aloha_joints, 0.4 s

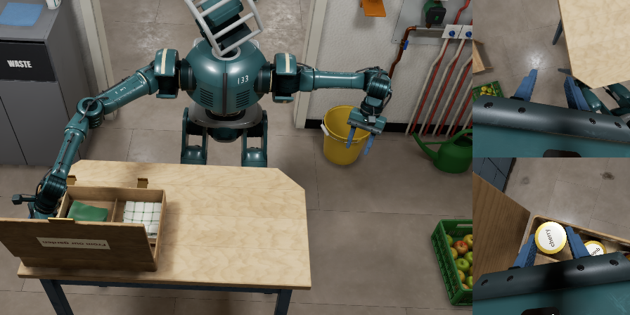R joints 94 47 -105 41 72 -67 63, 623 -598 121, 26 -48 -84, -88 -47 0, 51. L joints 107 91 -71 107 104 -102 -5, 369 440 301, 34 -16 -93, -43 -90 0, 50. Torso joints 375. Base. Camera 1552 27 1586, -66 1 -75, -2 100 3
[1.872, 1.591, -1.239, 1.875, 1.815, -1.785, -0.081, 0.45, 1.644, 0.822, -1.831, 0.721, 1.250, -1.169, 1.098, 0.46, 0.375, 0.000, 0.000, 0.000]

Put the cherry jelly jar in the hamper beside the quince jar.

[1.871, 1.592, -1.239, 1.875, 1.815, -1.784, -0.082, 0.45, 1.633, 0.818, -1.831, 0.723, 1.245, -1.167, 1.117, 0.37, 0.375, 0.000, 0.000, 0.000]
